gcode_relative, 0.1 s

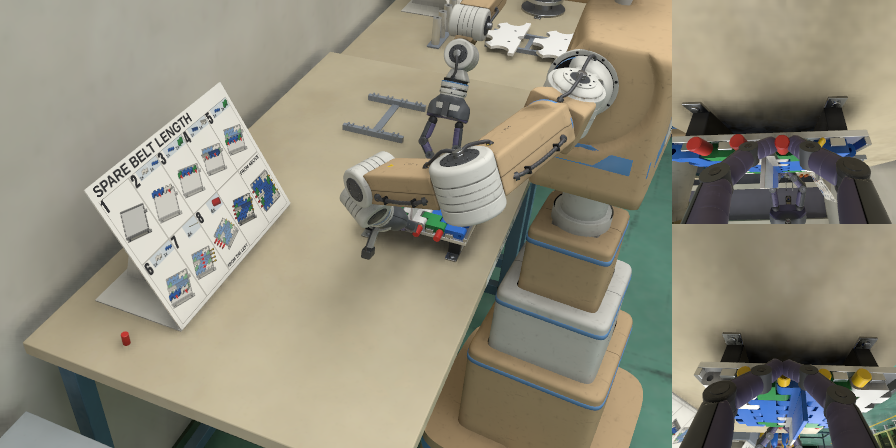R 318 83 923, -5 50 -87, -100 -9 0, 0, tips 0 -8 146, 0 4 146. L 295 330 924, 7 -70 -71, 100 10 0, 7, tips 0 10 145, 0 -13 146. Base. Camera -187 1399 1830, 40 -68 -61, -87 -50 0

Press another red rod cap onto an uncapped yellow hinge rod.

T2 G91 G1 X-0.7 Y0.7 Z-0.3 A0.0 B0.0 C0.0 S0.0
